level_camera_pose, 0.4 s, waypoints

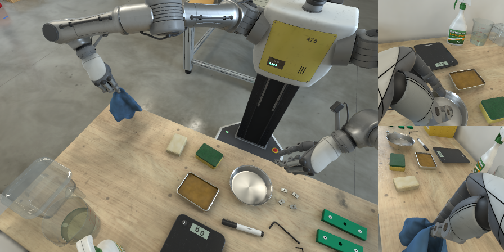R -272 567 595, 26 96 10, 38 0 -93, 0, tips 17 43 136, 18 56 136, 7 49 67, -11 46 60. L 285 569 306, -53 76 36, 56 0 83, 8, tips 16 -33 134, 17 -68 136, 7 -47 80, -11 -43 71. Camera 759, 1 80 60, 100 -1 0
R432642399526596510538500407000t500500500i500500500m500500500r500500500 L571642326447576536556500583008t500500500i500500500m500500500r500500500

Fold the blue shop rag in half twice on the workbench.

Rt505538481i507465481m500499501
